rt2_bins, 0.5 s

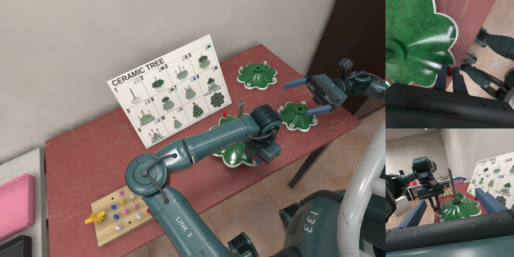R 407 -187 997, 17 98 10, 98 -17 0, 110. L 342 0 886, 0 0 -100, -98 -18 0, 14. Base. Camera 128 231 1518, 56 -13 -82, -43 -89 -15

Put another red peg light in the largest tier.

0 128 128 128 128 128 128 0 128 129 128 128 128 128 191 128 128 128
